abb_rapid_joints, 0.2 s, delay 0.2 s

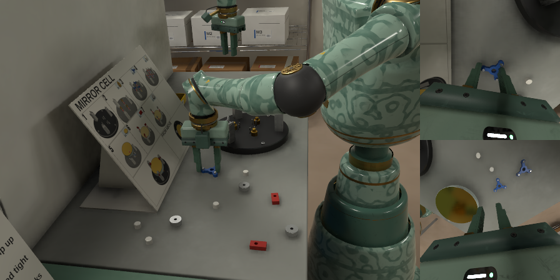R joints 103 73 -99 122 -123 106 -30, 385 -334 157, 0 0 -100, 72 -70 0, 27. L joints 80 34 -94 89 104 -92 -17, 495 170 16, 0 0 -100, -98 22 0, 37. Torso joints 369. Base. Camera 492 1087 587, -1 -88 -48, -100 5 -8
T_ROB_R: MoveAbsJ [102.5,72.9,-98.7,121.9,-122.6,105.6,-30.3], vmax, fine, tool0;
T_ROB_R: g_MoveTo 26.8;
T_ROB_L: MoveAbsJ [80.0,33.7,-93.9,89.5,104.3,-92.5,-17.4], vmax, fine, tool0;
T_ROB_L: g_MoveTo 37.3;
Set_torso [368.9];
Set_base [0.0,0.0,0.0];

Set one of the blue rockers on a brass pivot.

T_ROB_R: MoveAbsJ [102.5,73.0,-98.7,122.0,-122.6,105.6,-30.3], vmax, fine, tool0;
T_ROB_L: MoveAbsJ [84.4,35.6,-95.8,100.3,107.2,-95.3,-0.1], vmax, fine, tool0;
T_ROB_L: g_MoveTo 0.0;
